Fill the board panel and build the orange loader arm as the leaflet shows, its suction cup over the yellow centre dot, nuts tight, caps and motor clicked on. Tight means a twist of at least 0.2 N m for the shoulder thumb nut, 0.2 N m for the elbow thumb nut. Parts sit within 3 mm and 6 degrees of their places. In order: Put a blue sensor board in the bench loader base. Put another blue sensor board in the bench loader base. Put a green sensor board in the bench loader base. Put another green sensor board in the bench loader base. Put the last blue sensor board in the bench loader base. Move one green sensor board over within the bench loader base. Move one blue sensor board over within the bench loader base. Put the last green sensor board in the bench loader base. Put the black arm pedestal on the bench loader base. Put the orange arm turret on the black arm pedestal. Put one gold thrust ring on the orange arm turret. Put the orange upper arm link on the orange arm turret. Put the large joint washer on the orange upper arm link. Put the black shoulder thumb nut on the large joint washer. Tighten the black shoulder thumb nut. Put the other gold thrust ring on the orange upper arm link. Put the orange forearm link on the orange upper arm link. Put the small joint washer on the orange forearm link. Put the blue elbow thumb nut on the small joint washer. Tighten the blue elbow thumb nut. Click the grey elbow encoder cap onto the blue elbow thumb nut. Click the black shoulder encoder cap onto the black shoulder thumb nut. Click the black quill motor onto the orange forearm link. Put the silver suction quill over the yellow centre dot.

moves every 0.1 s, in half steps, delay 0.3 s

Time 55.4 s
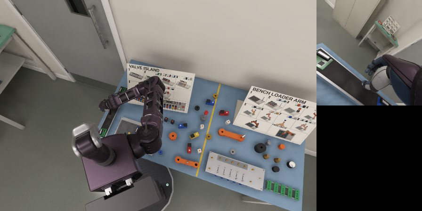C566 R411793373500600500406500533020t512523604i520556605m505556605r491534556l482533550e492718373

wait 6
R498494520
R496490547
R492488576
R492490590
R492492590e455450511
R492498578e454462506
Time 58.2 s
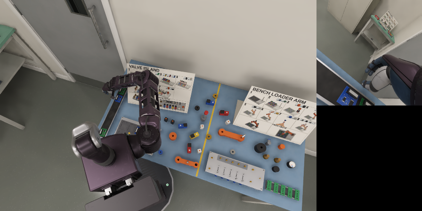C566 R415792405505600506406502533020t512523604i520556605m505556605r491534556l482533550e485709376

R518512519506500494500
R508510506503500497500
hold
hold
hold
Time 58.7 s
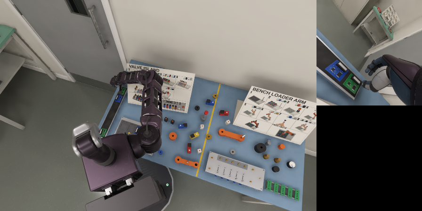C566 R426793418513598517406507533020t512523604i520556605m505556605r491534556l482533550e489709376

hold
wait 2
R499516498
R499536498
R499548498
R498548499
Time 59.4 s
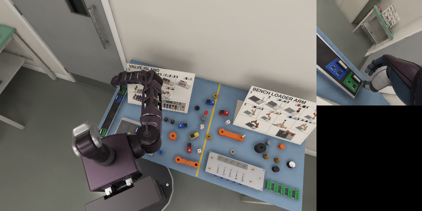C566 R427794418513598517406507534020t512523604i520556605m505556605r491534556l482533550e489710375

R499540498
R499528498
R499512498
R499502498
hold
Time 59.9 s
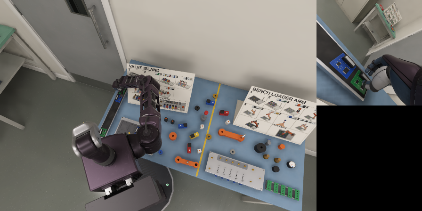C566 R427805418513598517406507533020t512523604i520556605m505556605r491534556l482533550e485719373

hold
Rt500504500i500496500m500495500
hold
Ri500496500m500495500
Rt500503500i500496500m500495500
Rt500503500i500496500m500495500
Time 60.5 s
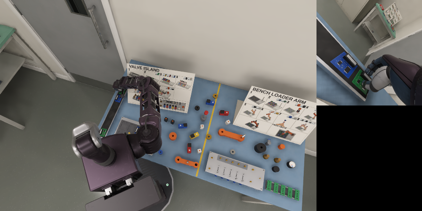C566 R427806418513598517406507533019t512524604i520555605m505555605r491534556l482533550e484719373

Rt500503500i500496500m500495500
Rt500499500m500500499
Rt501505498i500499499m500497498r500500499
Rt501510497i499498499m499496498r500500498l500500498
Rt501514496i499496499m499494498l501500498
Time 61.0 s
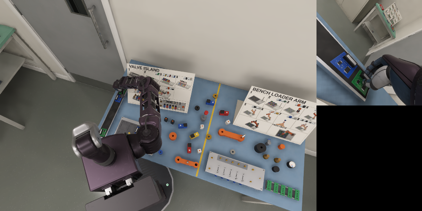C566 R427806418513598517406507533010t512527605i520549605m506549606r491534556l482533550e484719373

Rt501512496i499495498r500500497
Rt501511497i499494498m500494497l501501498
Rm500493497r500500498
Rr500500498l500500498
hold
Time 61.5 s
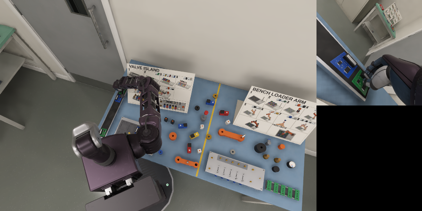C566 R427806418513598517406507533008t513529604i519549605m505548606r491534553l482533548e484719373

R499496498m500494497r500500498l500500498
R499478496
R497456490t500511496r500501498l500501498e526472509
R488440468e536464510
R478440440
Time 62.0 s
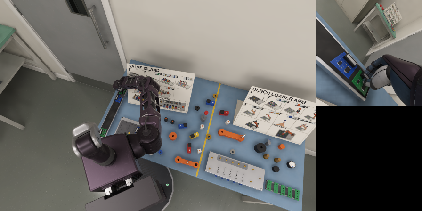C566 R427805418513598517406507533008t513528604i519549605m506548605r492534550l482534545e485718373

R468456416500502500500r500501498l500501499
R464480402
R467498397500504500500
R470508396500504500500
R484512392500504500500
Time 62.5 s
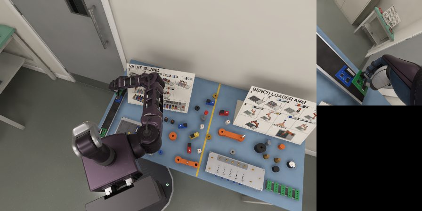C566 R422793405513598517406507534008t513528604i519549605m506548605r492535548l482535543e493714374

R501512393500504500500e509534487
R523512397500504500500e523530487
R542514404499504498500e535530483
R561514412498504499500e550528480
R570514420e560524478
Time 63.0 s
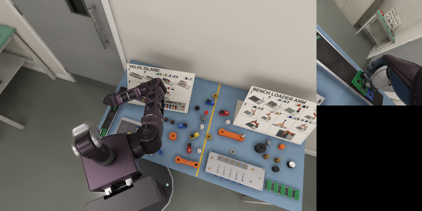C566 R418795378514598517408506538008t513528604i519549605m506548605r492535547l482535543e496723371

R574516427500502500500e563522474
R574518434500504500500
R565520445
R551524455499502498500
R532526469
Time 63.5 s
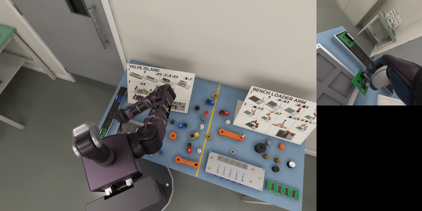C566 R435799358514598517409506540008t513528604i519549605m506548605r492535547l482535543e510730365

R516522485
R506514494
hold
hold
R498500499
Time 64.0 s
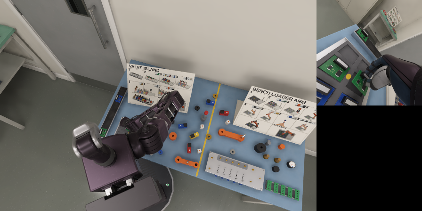C566 R445805349515598516409507542008t513528604i519549605m506548605r492535547l482535543e517733360

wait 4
R499500496500494500500
R501500496500488500500
R503498495500484500500
R503498495500484500500
R501500498500488500500
